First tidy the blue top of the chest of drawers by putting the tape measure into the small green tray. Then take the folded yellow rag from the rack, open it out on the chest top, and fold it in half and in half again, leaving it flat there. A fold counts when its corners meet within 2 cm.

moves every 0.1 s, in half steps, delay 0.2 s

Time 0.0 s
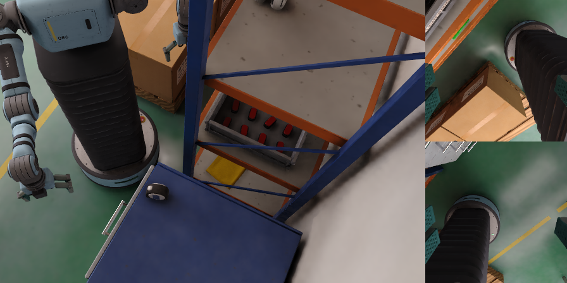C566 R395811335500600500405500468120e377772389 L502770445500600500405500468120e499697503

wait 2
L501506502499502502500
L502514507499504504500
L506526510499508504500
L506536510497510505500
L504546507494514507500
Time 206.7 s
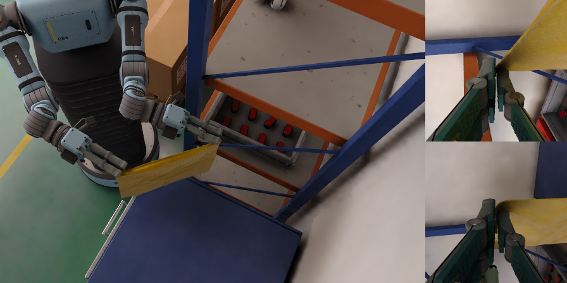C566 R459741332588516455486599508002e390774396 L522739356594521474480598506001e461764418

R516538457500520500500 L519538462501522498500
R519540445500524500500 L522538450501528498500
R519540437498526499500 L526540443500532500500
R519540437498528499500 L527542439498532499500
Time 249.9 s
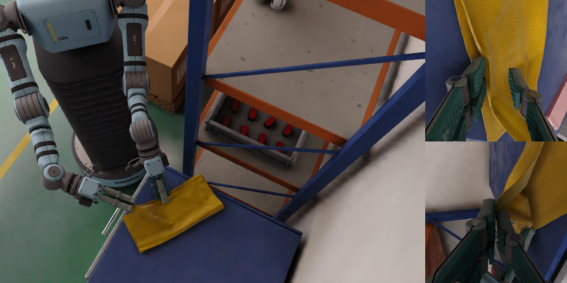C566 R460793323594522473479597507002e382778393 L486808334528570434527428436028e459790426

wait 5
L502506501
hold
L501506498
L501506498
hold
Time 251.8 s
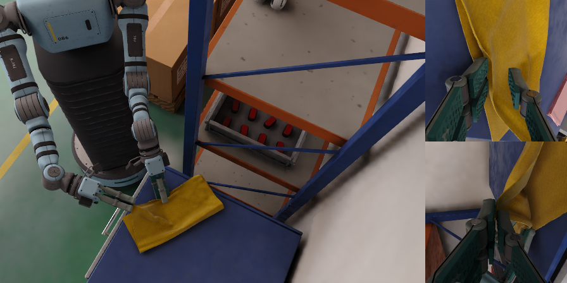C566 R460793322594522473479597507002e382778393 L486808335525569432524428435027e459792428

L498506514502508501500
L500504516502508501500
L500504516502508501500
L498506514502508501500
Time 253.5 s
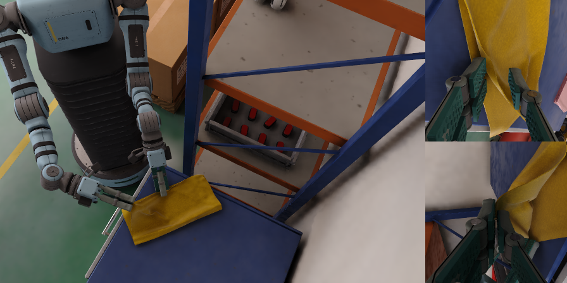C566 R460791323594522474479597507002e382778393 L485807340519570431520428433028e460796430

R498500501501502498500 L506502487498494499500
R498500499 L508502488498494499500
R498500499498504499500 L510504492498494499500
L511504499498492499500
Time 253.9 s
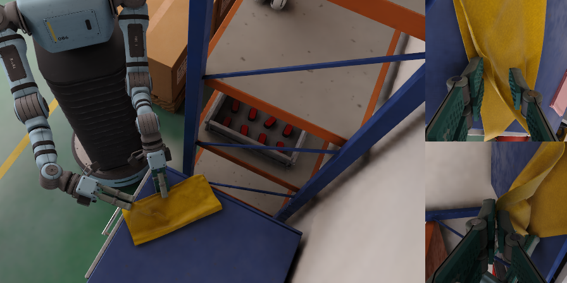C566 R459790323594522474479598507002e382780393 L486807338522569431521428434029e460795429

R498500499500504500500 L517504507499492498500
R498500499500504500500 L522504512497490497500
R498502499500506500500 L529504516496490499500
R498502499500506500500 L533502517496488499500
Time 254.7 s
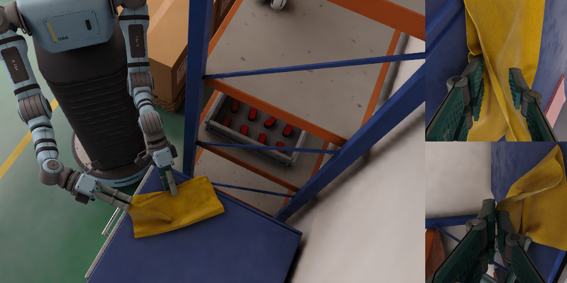C566 R458791323592522468479597508002e382786396 L495807341532565432528424441029e462798432

R496504499 L527502516498492499500
R496504499500504500500 L527502516499490498497
R494506498499504502500 L527502516499490498500
R494506498499504502500 L527502516499492498500
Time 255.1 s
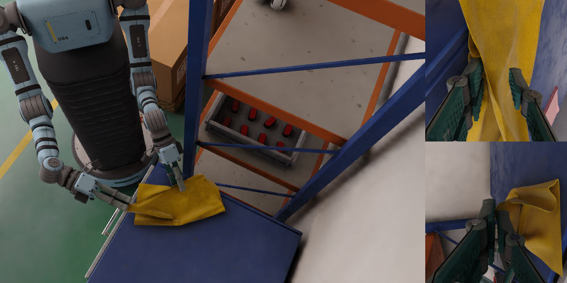C566 R457791323591523465479597509002e382789397 L500807344537564432531423444029e464800434

R494506498500504500500 L525500515499492498500
R492506498500506500500 L525500515499490498500
R492506498 L525500515496490499500
R494506498500504500500 L523500515496492499500
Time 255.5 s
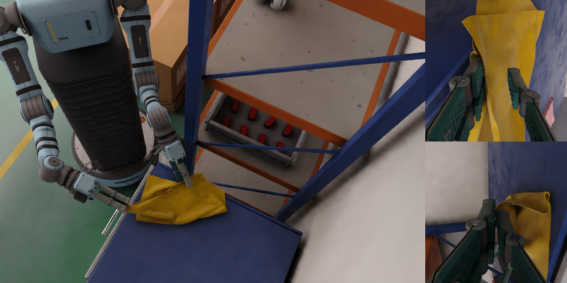C566 R456793322589523462479597510002e381791399 L506807347542563434533422447026e466802435

R494506498 L520500512499494498500
R496504499500502500500 L514500508501496498500
hold
L501500502500498500500
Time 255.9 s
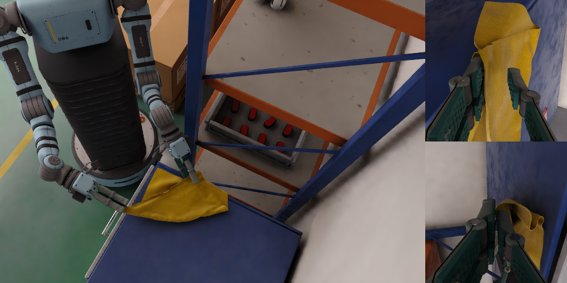C566 R455794322588524460479597510002e381792399 L510807350546561435535421450026e468803437

hold
hold
hold
hold
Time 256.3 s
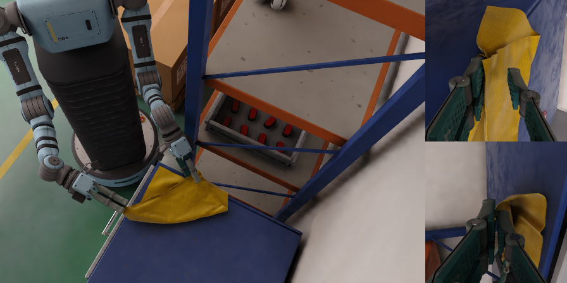C566 R454794322588524460479597510002e381792399 L511807351546561436536421451026e468803437

R499498502
hold
hold
R499500502
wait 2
L500498500500498500493
L498498501498494499474
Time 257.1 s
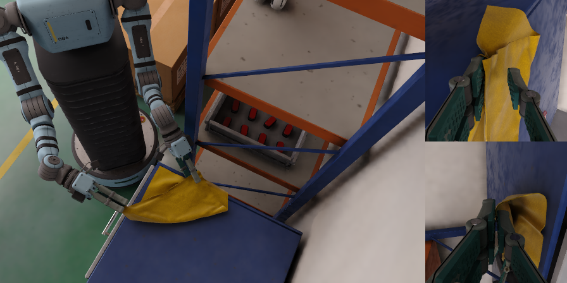C566 R454794322588524459479597510002e381793400 L510807351546561436536421451026e468803437

L498498501498488499500
R500498500 L498498501499484498500
R500496500 L498498499499486498500
R502496501 L496498499497490497500
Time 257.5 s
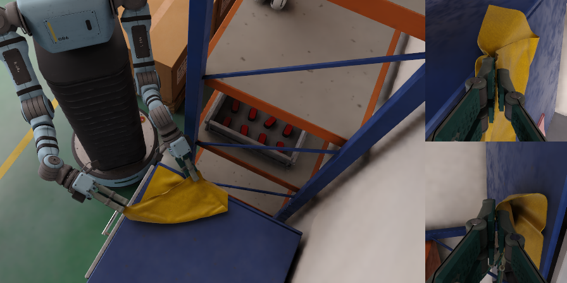C566 R454794322588524460479597510002e381793400 L510807351550560438538420453002e465802436

R501496502 L498498499497492497500
R501494502 L499496502497494497500
R501490502500502500500 L502492501493496494500
R502484501499504498500 L502486499490498491500
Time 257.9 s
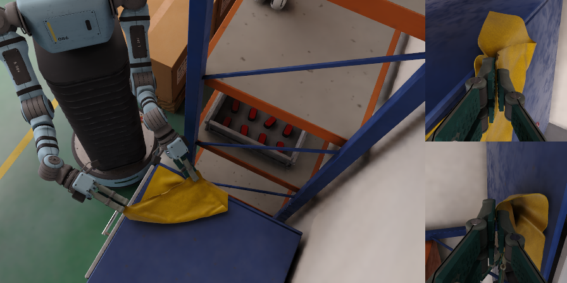C566 R455793322588524460479597510002e381792400 L510807350555558441540419457002e463802435

R502478501497504495500 L505474497489498489500
R502470501497504495500 L510464494489498489500
R501462502499504496500 L513452491489496489500
R501456502499506498500 L515442490489498489500
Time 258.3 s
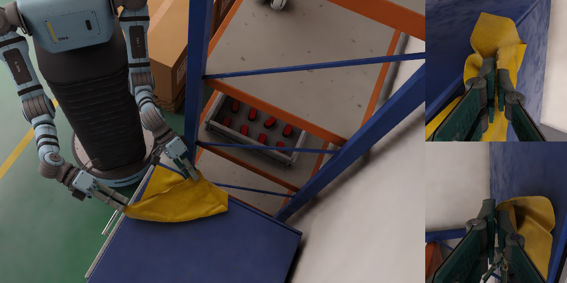C566 R455790322588522458480597510002e382793400 L510804350559552439536415463002e461803436

R504450501497506497500 L518432488487498486500
R504448501497506495500 L520428487487498486500
R504456501 L518438488490498491500
R502468501499504498500 L514454493493498494500
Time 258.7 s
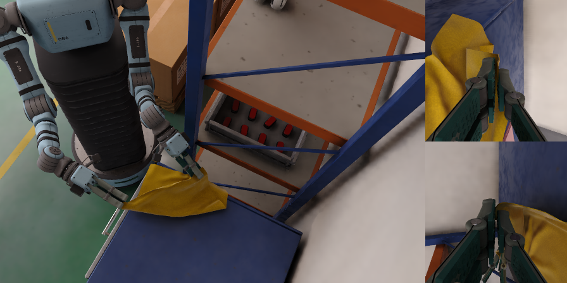C566 R456780322586519454483598509002e384791400 L514791348565540436529409471002e463799433

R500482500 L507476498
L502490499499500498500
hold
hold
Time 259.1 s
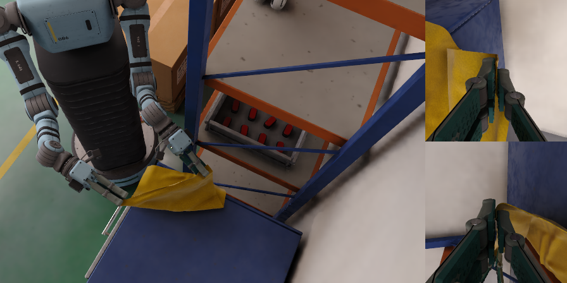C566 R456775322586518452484598509002e385790400 L517783346567536435526407475002e464797431

hold
hold
hold
R498486506 L499486504499498498500
R497468510500498500500 L498466508497498497500
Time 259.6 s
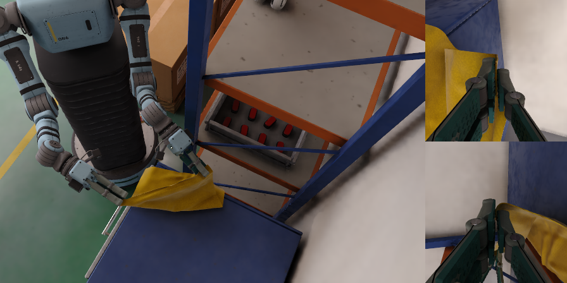C566 R456775322586518452484598509002e385790400 L517782346567535435525406475002e464796431

R496448515 L496444514493496494500
R494434521499498498500 L496430515492496492500
R497430520499500498500 L498428514492494492500
R498432516499502498500 L499430510492494492500
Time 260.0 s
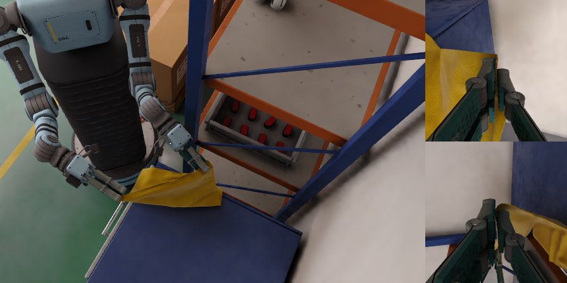C566 R455766325586518452484598509002e386788399 L516773348570530435522405479002e463794429

R499438510 L501434504494494492500
R500440506499504498500 L500440500495496495500
R501444504499504496500 L500446500495498495500
R499452502497504495500 L500452500
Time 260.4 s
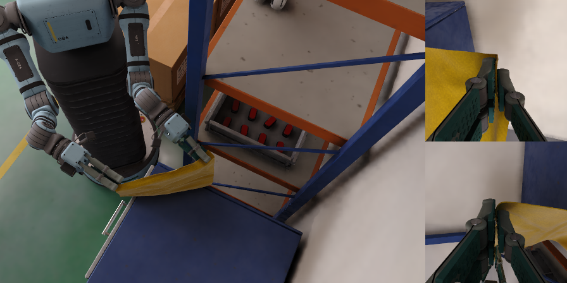C566 R455752328585517450486599508002e388782397 L516759349573525437518403484002e462788426

R500468500497504495500 L503468497497500497500
R503486495499506498500 L504486493499502498500
R509500482499512498500 L507502481499508498500
R512510470498516499500 L513510468498512499500
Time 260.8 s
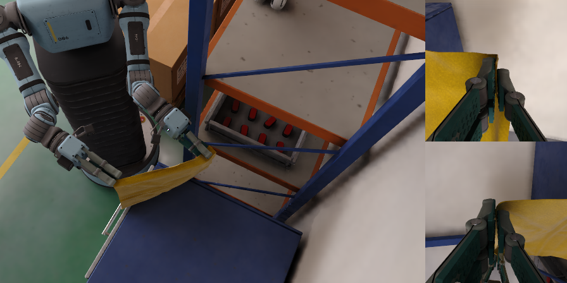C566 R455745327584514448488599508002e389779397 L516752349574522436516402485002e463784424

R514516462500518500500 L517518459498512499500
R517522459500518500500 L516524457500512500500
R518534455500518500500 L516532455500510500500
R515542452498518499500 L515542452500510500500
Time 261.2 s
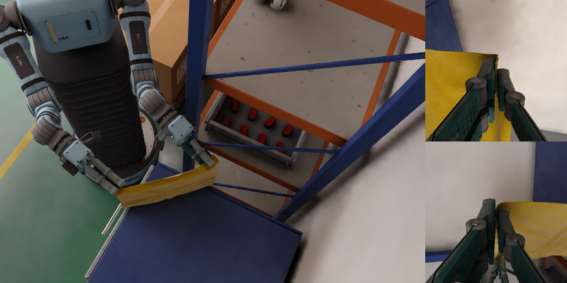C566 R458747321579514440489599509002e391778397 L519755342570521432515402485002e466783424

R514548454500518500500 L514548454498510499500
R513550458500518500500 L511548459498510499500
R511546466500516500500 L509546467500508500500
R510542472500514500500 L509540473500508500500
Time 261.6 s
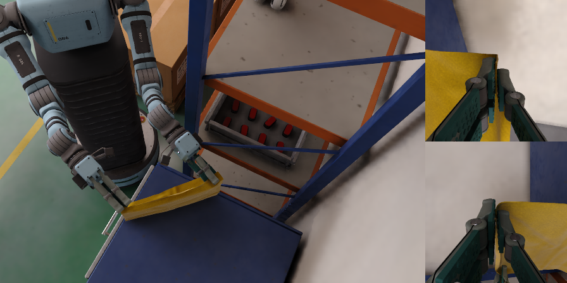C566 R462757310570514430491599510002e394775398 L523764331565521427514402484002e471781424

R506536477500510500500 L508536479499506502500
R505532483500508500500 L504532485499506502500
R501526488 L501526490
R500518492 L500516494
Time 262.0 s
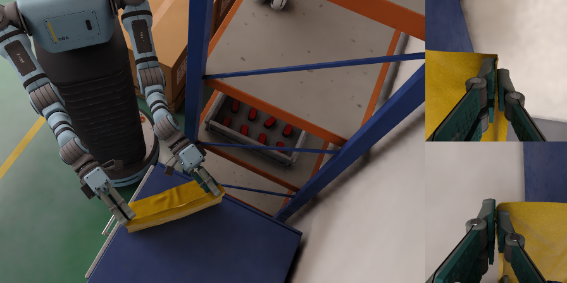C566 R464765305565513425492599510002e395771398 L525772327562521425514402484002e473780424

R499508496502502501500 L499508498
hold
hold
hold
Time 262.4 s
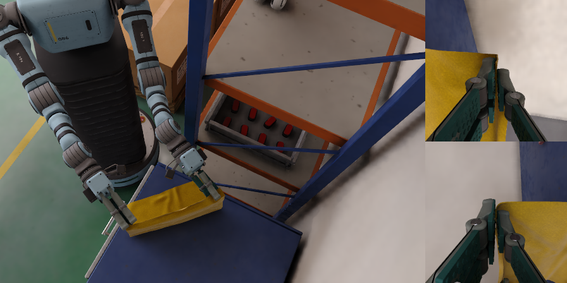C566 R464767304564514424491599511002e395770397 L524775326561522424514402483002e473780424

hold
L500500500
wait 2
R500506500 L500506500
R499514498498502499500 L498512499502500501500
R500526494498504499500 L498522499
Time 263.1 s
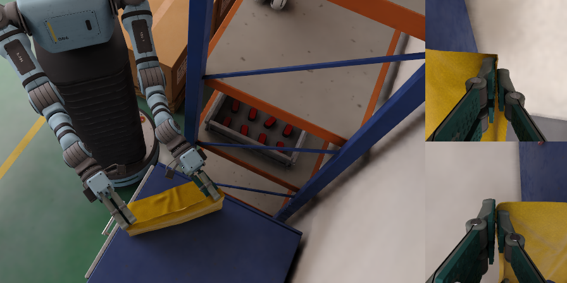C566 R464768304564514424491599511002e395770397 L524775325561522424514402483002e473780424

R500536492499506498500 L496530499502502501500
R500540494499506498500 L498534499501502502500
R499542498498506499500 L498536499503500503500
R498542499 L498534501505500503500
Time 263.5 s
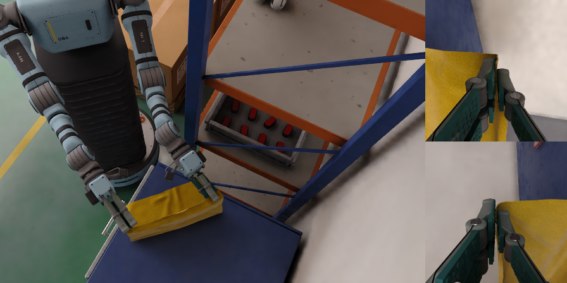C566 R464774302561512422493599510002e395770398 L524781325560523424515403482002e472782425

R498544501502504501500 L497534503505500503500
R497546503504504501500 L497534505507500506500
R497548505507502504500 L498534506509498506500
R496544507507500506500 L497532510509498506500
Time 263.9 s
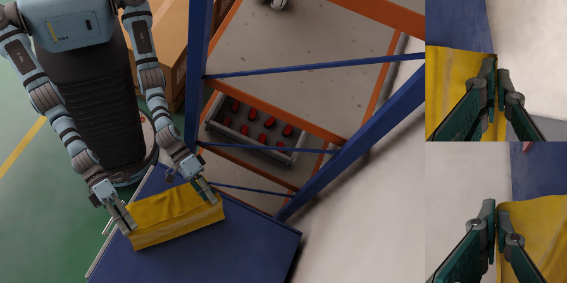C566 R464784303559513420493599510002e396770398 L524788326560528425517404478002e472784426

R495540509507498506500 L495528511509500506500
R494536513509496506500 L494526515509498506500
R491530516508492508500 L495522519509496506500
R490526522508488508500 L491520525510496509500
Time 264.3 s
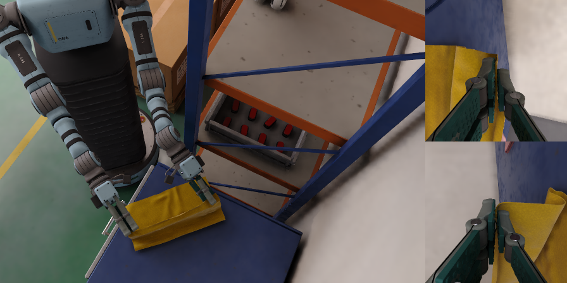C566 R463792304559519422488598516002e395776399 L523794328559535427522406473002e472785426

R488526528509484506500 L490518528510496509500
R487522532509480506500 L489516534511494507500
R487518532509478506500 L488514536509494506500
R488512528507480504500 L490510530507496506500
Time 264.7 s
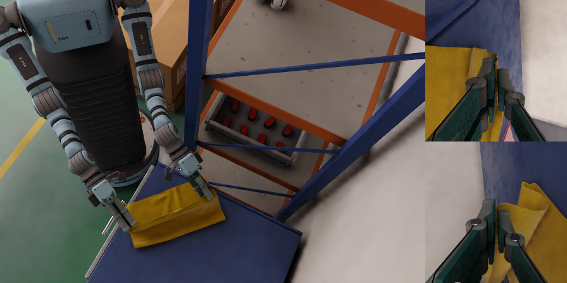C566 R461798310565528429481596520002e392786402 L521798334559543432528410467002e471790428

R490508520503486503500 L494506521505498503500
R495504511502492501500 L497502512503498503500
hold
hold
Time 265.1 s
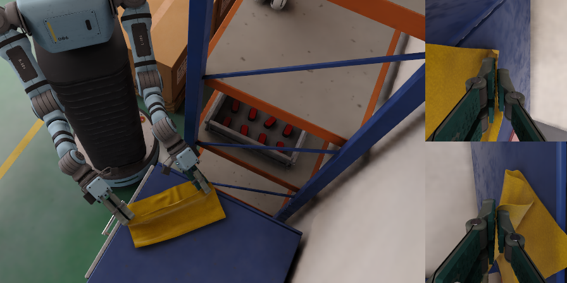C566 R459800314571531437477595521002e389790403 L519800338559547434531412465002e469794430

R500500500
hold
R499500502 L499500502
R497502505501498502500 L498502506502500501500
R495506509501494502500 L497506510504500501500
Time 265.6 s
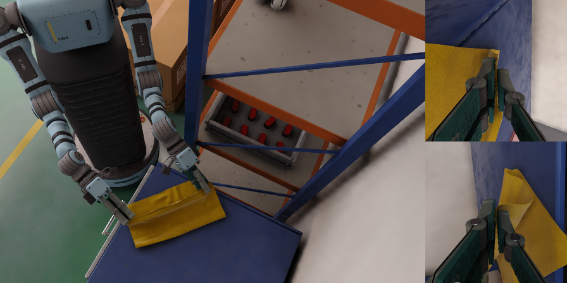C566 R459800314572531438477595521002e389790402 L519800338559548435532412465002e469793430

R492510514501492502500 L494508513503498503500
R490514520501490502500 L493512517505498505500
R488516520503488503500 L492514521507498506500
R488516520503488503500 L492514521507498506500
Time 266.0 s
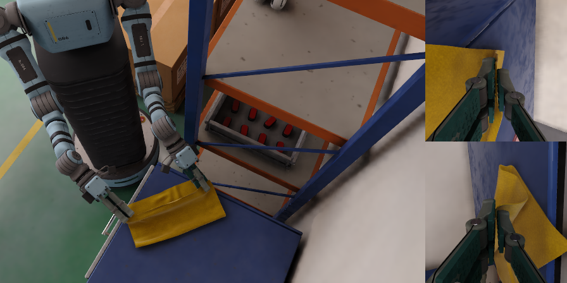C566 R457801317574533442474594521002e388793403 L518801341558550436534414463002e469795431

R489514518503488503500 L493512519505498503500
R491514518501488502500 L493512517505498503500
R491514516501488502500 L495512517505500503500
R491512516503488505500 L496512515503500503500
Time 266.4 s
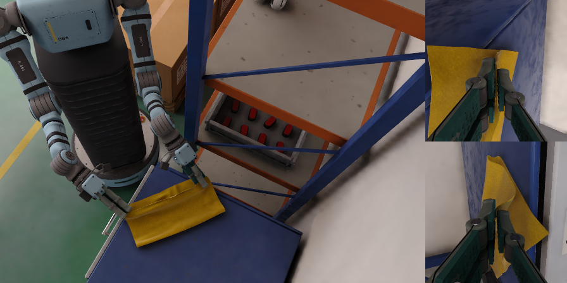C566 R455805321578536448470593520002e385795404 L517804345557554439537416460002e468798433

R491510516503490505500 L496512515503500503500
R492510514503490503500 L494512513
R492512514501490502500 L494510513501500502500
R492510512501492504500 L494508513501500502500
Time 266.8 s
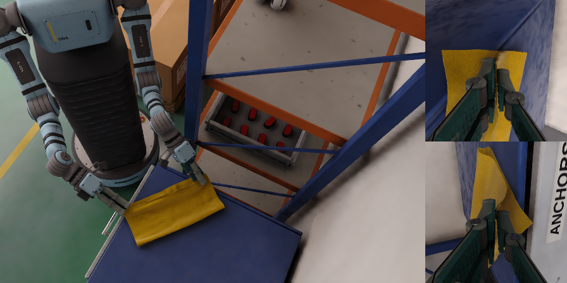C566 R454807324580538454467592519002e384797404 L516806348556557439538418458002e468800434

R494508509501494504500 L495508511
R497504505501496502500 L498506506502498501500
hold
hold
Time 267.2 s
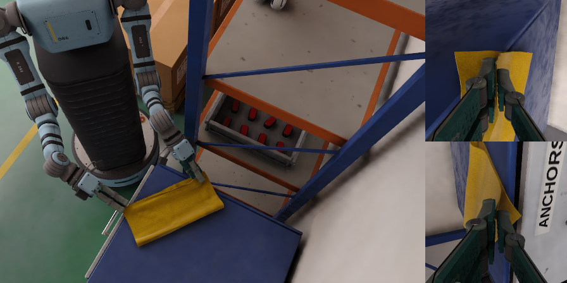C566 R452809326582540459464591518002e382798404 L515808350555558440539418458002e467802436

R500500500
L499498502
hold
hold
L499500502
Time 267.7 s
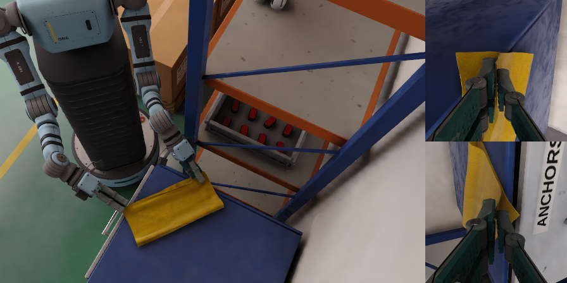C566 R452809326582541459464591518002e382798404 L515808350556558440539418458002e467802436

L499498504
R499500502500498500500 L497496505498498499500
L497494505
R498502501 L496496507499496498500
R498502499500498500500 L496498507499496498500
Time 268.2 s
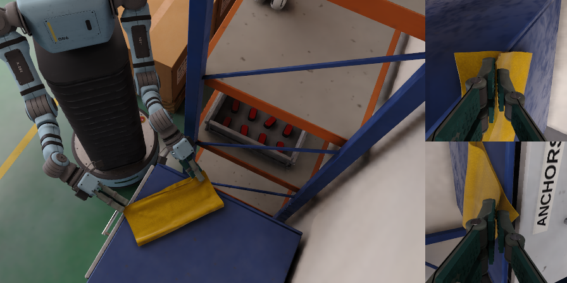C566 R452809326582540460464591518002e382798404 L515808351556557440540418459002e466803436

L494498507499496498500
R500500500 L497498505
R499502502501498502500 L497502505499498498500
L497506505498498499500
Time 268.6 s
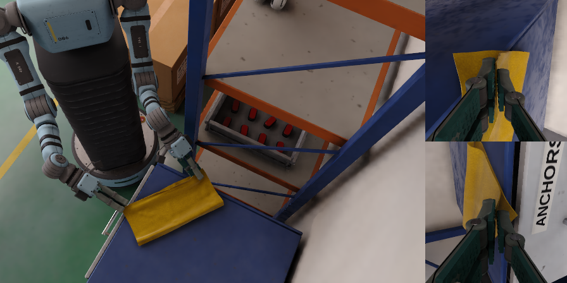C566 R452809326582540460464592518002e381797403 L514807352558556441539417460002e464804437

R499502502500498500500 L496508507500498500500
L498508508
R498502501500498500500 L497506505500498500500
R498500499 L497506503
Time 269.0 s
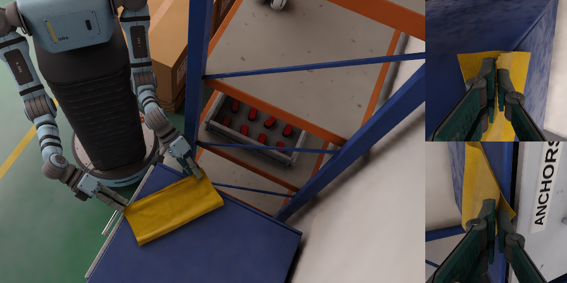C566 R452810326583541462463591517002e381797403 L513809354559555441539417461002e463805438

hold
R500500500
hold
hold
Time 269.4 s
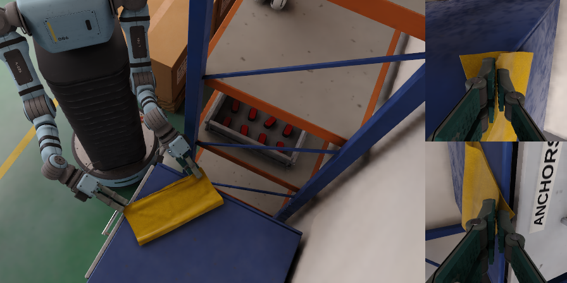C566 R452810326583541462463591517002e381797403 L513810354560555442539416462002e462806439

hold
R500498500 L502498499500500500510
R500496500500500500510 L503496497502500501508
R502494501500500500506 L503494497502498501500
R502492499500500500505 L502492499501498502505
R502492499 L502492499501498502500
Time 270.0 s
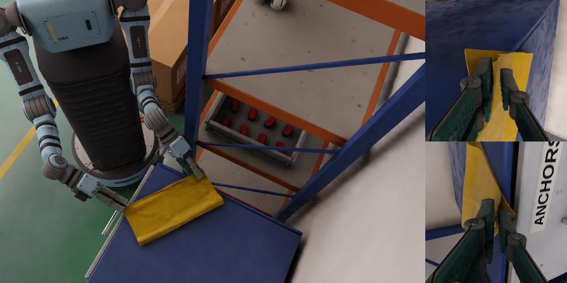C566 R452809326583541462463591517010e381797403 L513809353560556442540417461009e463805438

R499494502 L500494500501496502505
R493496504500498500500 L493494502501494502500
R486498507 L488494505501492502503
R477498508 L483494510503490503500
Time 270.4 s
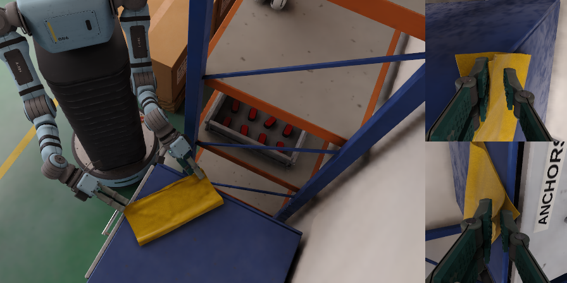C566 R452808326583541462463591517009e381796402 L513808353560557445542418461016e463803436

R472500511500498500503 L478496511505488503503
R474500512 L478496513505488505500
R478500513501500498500 L482496514505488505505
R483498510 L489496511505488505500
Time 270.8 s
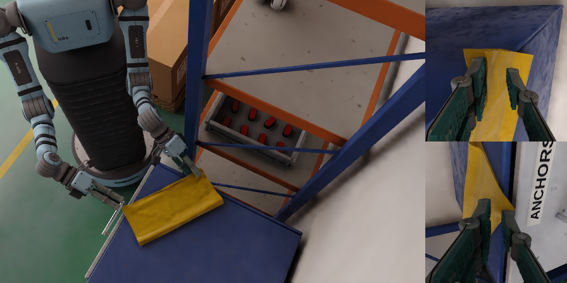C566 R447808328583541463462591517012e378800404 L509807355563560451547420463023e459802434

R488496507500500500500 L493496511503488505507
R491490504 L494496509503486503500
R493488504 L495494509503486503506
R493486504 L496494507503488503500
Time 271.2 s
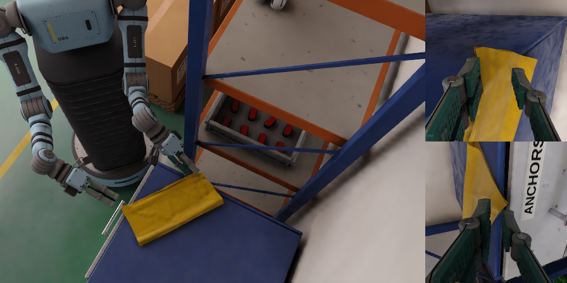C566 R444807330583541463463591517012e376802405 L507806358565563458553423465035e456799432

R493484504 L496494507501488504503
R495484503 L497496505501490502500
R498488501 L499496504501492502500
hold
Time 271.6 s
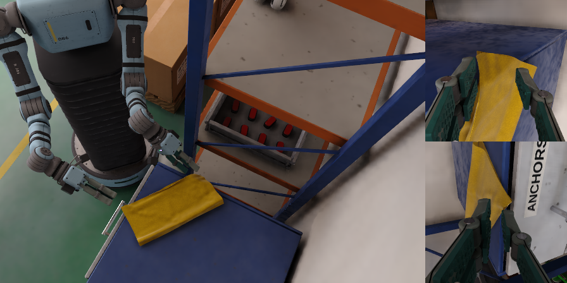C566 R442804331583541463463591517012e375802405 L506805359567565464558424469044e456797431

hold
hold
R507500498500502500503 L499498498500504500495
R513500497500506500496 L496496493501510498484
R522500496501508502500 L495492486499516498500
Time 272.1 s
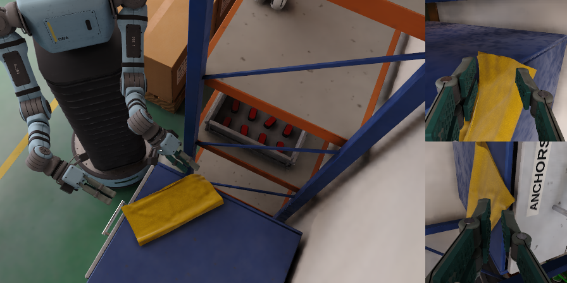C566 R442803331583541463463591517012e376802405 L506805359567566466559425470044e456796430

R526500495501510502491 L495492482497520497481
R529502493501510502500 L495494480497520497500
R529504493501512502485 L493496479497522497489
R527504493501512502500 L492498477497522497500
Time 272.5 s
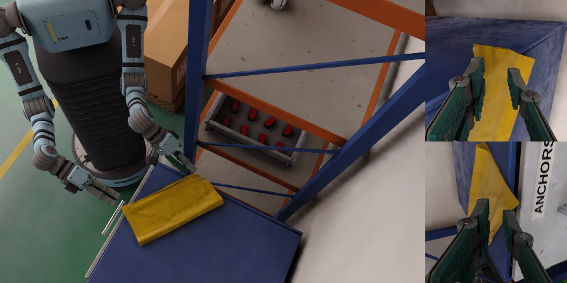C566 R447803329581542458463591520015e380801406 L505803356564564457553424464017e456797431

R527504493501512502500 L490500475497520497500
R529506493499512502500 L489506472499520498500
R526508495500512500500 L489510470500518500492
R524510496500510500500 L489514470500518500500
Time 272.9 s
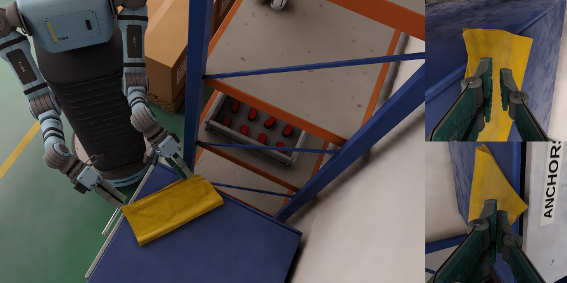C566 R453805328576544453463590524000e386798407 L503803351558562448546422458008e457798431

R520512495500510500500 L490514475498518501500
R513512497500508500500 L494514484498514501500
R506510500500506500500 L496514493500510500500
R504512501 L499514498500506500500
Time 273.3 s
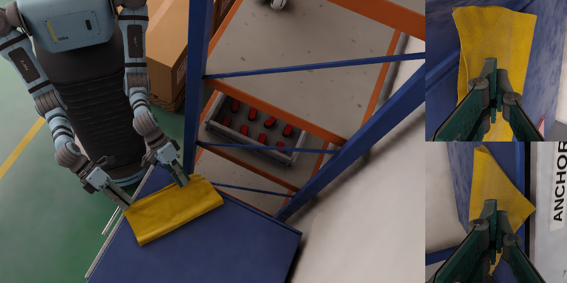C566 R458807326573544447465590526000e390797408 L502806345551562441541422453000e459798431

R502512501 L498514499
R500512500 L498514499
R500512500 L498512499
R500510500 L500510500
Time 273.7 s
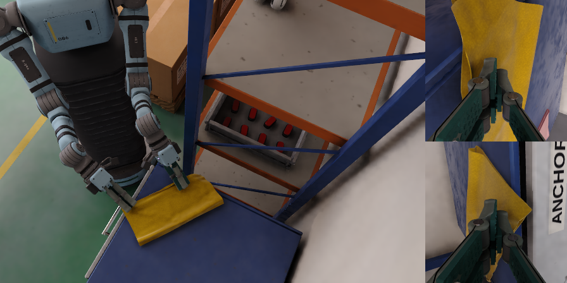C566 R458809326572544446465590527000e390798409 L501809344549562439539422451000e459799432

R500506500 L500506500
hold
R500504500 L500506500
hold
